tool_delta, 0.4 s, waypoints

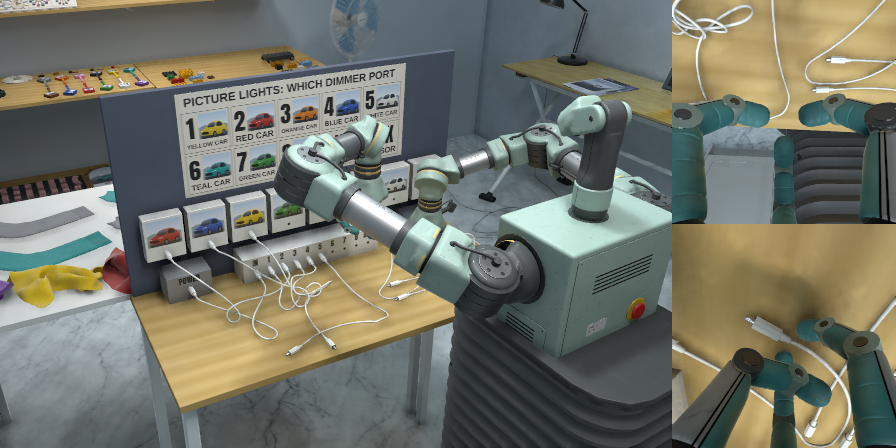R 238 907 1536, -1 100 9, 18 9 -98, 31, tips 0 28 102, 19 11 147, -18 10 146. L 70 746 1356, 0 100 0, 48 1 87, 28, tips 0 22 133, 19 -11 132, -19 -11 132. Base. Camera 924, 0 47 88, 100 0 0

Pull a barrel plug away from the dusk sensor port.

R517493433503493496501t500500499i500500500m500500500 L500500500t500500500i500500500m500500500 B500500500
